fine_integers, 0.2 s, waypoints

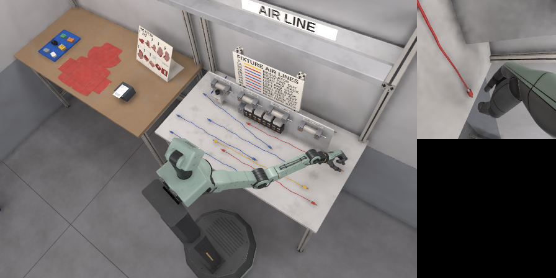R 825 -358 62, 13 -69 -71, 98 18 0, 19, tips 19 30 149, 20 82 150, 8 52 90, -13 49 80. Base. Camera -129 -599 1925, 24 46 -86, 73 -67 -15
82522,-35815,6157,15720,18951,-6507,1864,1901,2973,14863,1990,8248,15046,805,5246,8978,-1350,4853,8016,0,0,0

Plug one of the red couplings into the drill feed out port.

82584,-35700,5072,15803,19027,-6380,1844,1894,3007,14920,1962,8288,15048,796,5249,9027,-1351,4885,7995,1,0,7
